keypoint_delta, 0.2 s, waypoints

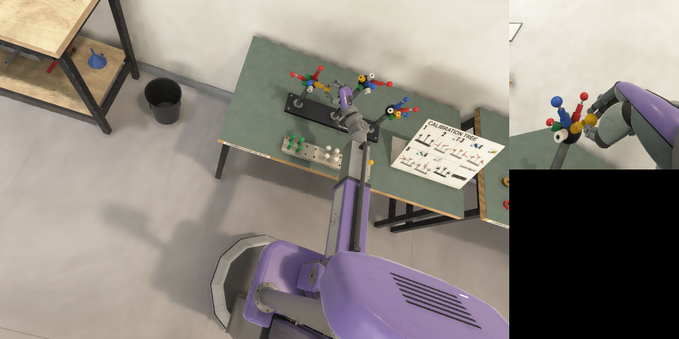R 532 965 758, -44 58 68, 0 -76 65, 17, tips 14 30 122, 23 62 122, 5 62 122, -8 29 64, -17 31 56. Base. Camera 1960, 19 92 34, 98 -20 0

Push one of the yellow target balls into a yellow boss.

R498503504500489509500512490t502521492i498490497m500489495r500500499l500500501 B500500500
